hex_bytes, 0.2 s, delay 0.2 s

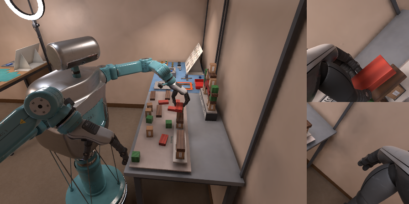R -152 397 358, 0 100 0, 100 0 -8, 96, tips 15 -12 123, 21 106 124, 4 106 125. L 142 544 890, 0 100 0, -98 0 20, 34, tips 15 -23 124, 21 -72 125, 5 -73 125. Base. Camera 729, -1 51 86, 100 3 0

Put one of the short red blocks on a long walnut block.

8008008008008008000008008008008008008008008008008277F28557FB8017DDCC1800800800800800800800800800800800800
